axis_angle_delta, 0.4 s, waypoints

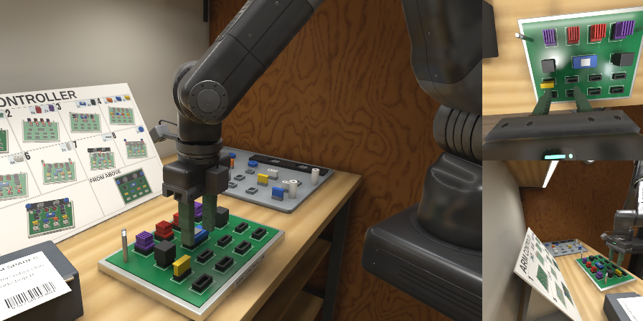R 317 369 88, 0 0 -100, 33 -94 0, 43. Base. Camera -105 638 375, 73 -61 -32, -63 -78 4

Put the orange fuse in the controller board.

position: 2.3 -9.8 -0.1; rotation: -0.87 0.38 -0.33 0.2; gripper: 2.4
base: 0.0 0.0 0.0
